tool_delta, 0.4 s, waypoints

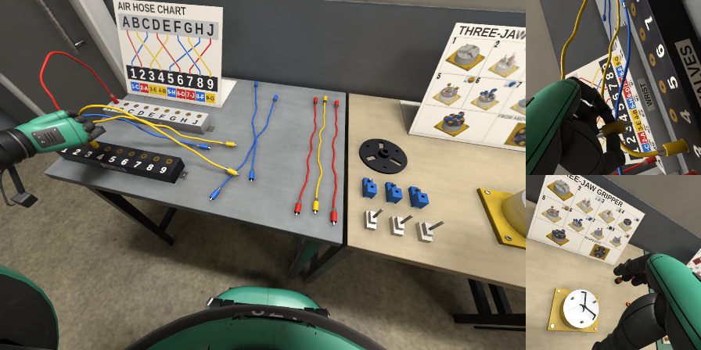R 519 50 127, 0 100 1, 58 -1 82, 96, tips 15 -12 123, 21 106 124, 4 106 125, -13 107 122, -28 104 102. L -456 353 395, -28 47 84, -95 1 -32, 1, tips 16 -35 105, 18 -58 108, 6 -45 62, -10 -43 56, -22 -42 50. Base. Head 5 48. Camera 472, -1 82 57, 100 1 0

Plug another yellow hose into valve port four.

R500500500 L515502525497498499499t504478487i505522484m500500500r500501500l500500500 B500500500 E500500
